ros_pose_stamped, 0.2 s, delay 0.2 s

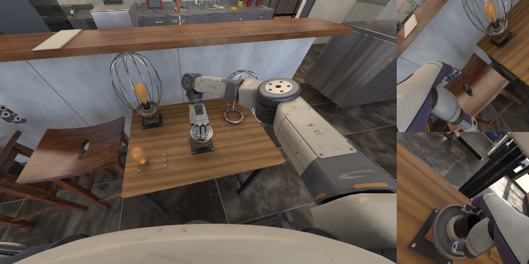R 531 -29 112, 0 0 -100, -97 -22 0, 48, tips 15 15 124, 21 78 125, 3 78 125, -12 73 122, -28 75 109. L 338 495 336, 0 0 -100, -100 0 0, 96, tips 15 12 123, 21 -106 124, 4 -106 125, -13 -107 122, -28 -104 102. Base. Head -1 51. Camera 127 -1 601, 63 -1 -78, -2 -100 0
right_pose: {position: {x: 0.5307, y: -0.0290, z: 0.1120}, orientation: {x: 0.782, y: -0.624, z: 0.001, w: 0.001}}
right_gripper: {position: 0.0484}
right_thumb: {thumb_x: 0.0151, thumb_y: 0.0147, thumb_z: 0.1241}
right_index: {index_x: 0.0212, index_y: 0.0778, index_z: 0.1254}
right_middle: {middle_x: 0.0034, middle_y: 0.0784, middle_z: 0.1251}
right_ring: {ring_x: -0.0124, ring_y: 0.0731, ring_z: 0.1216}
right_little: {little_x: -0.0277, little_y: 0.0751, little_z: 0.1088}
left_pose: {position: {x: 0.3382, y: 0.4950, z: 0.3360}, orientation: {x: 0.707, y: -0.707, z: 0.000, w: 0.000}}
left_gripper: {position: 0.0960}
left_thumb: {thumb_x: 0.0150, thumb_y: 0.0120, thumb_z: 0.1231}
left_index: {index_x: 0.0211, index_y: -0.1056, index_z: 0.1242}
left_middle: {middle_x: 0.0040, middle_y: -0.1062, middle_z: 0.1253}
left_ring: {ring_x: -0.0126, ring_y: -0.1069, ring_z: 0.1215}
left_little: {little_x: -0.0282, little_y: -0.1044, little_z: 0.1022}
base: {forward: 0.0000, left: 0.0000, turn_left: 0.000}
head: {pan: -0.022, tilt: 0.891}

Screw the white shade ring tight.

right_pose: {position: {x: 0.5275, y: -0.0294, z: 0.1118}, orientation: {x: 0.441, y: -0.897, z: 0.002, w: 0.000}}
right_gripper: {position: 0.0333}
right_thumb: {thumb_x: 0.0165, thumb_y: 0.0380, thumb_z: 0.1194}
right_index: {index_x: 0.0204, index_y: 0.0650, index_z: 0.1234}
right_middle: {middle_x: 0.0038, middle_y: 0.0708, middle_z: 0.1234}
right_ring: {ring_x: -0.0124, ring_y: 0.0739, ring_z: 0.1216}
right_little: {little_x: -0.0276, little_y: 0.0750, little_z: 0.1088}
left_pose: {position: {x: 0.3376, y: 0.4945, z: 0.3365}, orientation: {x: 0.707, y: -0.707, z: 0.000, w: 0.000}}
base: {forward: 0.0000, left: 0.0002, turn_left: 0.000}
